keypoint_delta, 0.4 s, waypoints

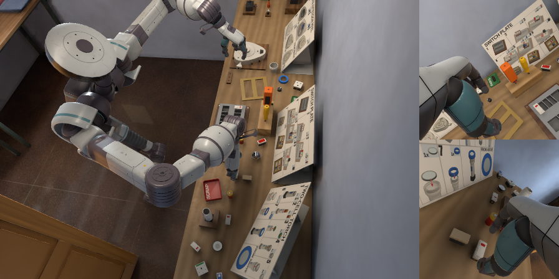R -34 1261 571, 0 100 0, -27 0 -96, 39, tips 21 17 153, 21 99 154, 9 55 93. L 1 989 1069, 0 100 0, -94 0 33, 41, tips 21 -16 153, 21 -100 154, 9 -54 93. Base. Camera 1335, -11 85 51, 99 13 0

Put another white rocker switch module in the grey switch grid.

R502538501497499494501499506t499502500i500498500m500500500 L500500500496501501505501498t500500500i500499500m500500500 B500500500
